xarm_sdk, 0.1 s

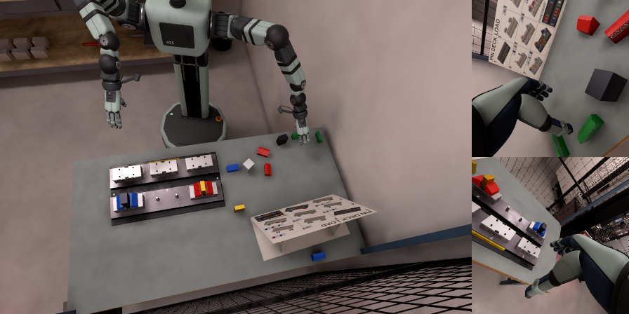R 539 -158 1178, 0 0 -100, 100 0 0, 81, tips 13 -10 103, 18 89 104, 3 90 105, -11 90 102. L 431 615 972, -5 27 -96, -97 -23 -1, 70, tips 12 2 104, 18 -81 106, 3 -80 106, -11 -81 102. Base. Camera 1109 254 2129, -42 4 -91, -7 99 8
right.set_servo_cartesian([538.9, -158.3, 1178.2, -179.9, 0.1, 90.0])
right.set_gripper_position(850)
right.move_thumb(12.5, -10.3, 103.3)
right.move_index(17.7, 89.0, 104.3)
right.move_middle(3.3, 89.6, 105.3)
right.move_ring(-10.5, 89.9, 102.2)
left.set_servo_cartesian([430.8, 615.2, 972.2, -179.5, 15.8, -76.5])
left.set_gripper_position(739)
left.move_thumb(12.5, 2.2, 104.5)
left.move_index(17.9, -80.6, 105.5)
left.move_middle(2.9, -80.4, 105.7)
left.move_ring(-11.0, -81.1, 102.2)
base.move(0.0, 0.0, 0.0)

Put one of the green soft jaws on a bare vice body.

right.set_servo_cartesian([539.0, -158.5, 1178.2, -179.9, 0.0, 90.0])
left.set_servo_cartesian([411.2, 666.8, 970.1, -179.5, 17.5, -76.7])
left.set_gripper_position(735)
left.move_thumb(12.6, 2.2, 104.5)
left.move_index(17.8, -80.6, 105.5)
left.move_middle(3.0, -80.6, 105.7)
left.move_ring(-11.0, -81.3, 102.2)
base.move(0.0, -0.1, 0.0)
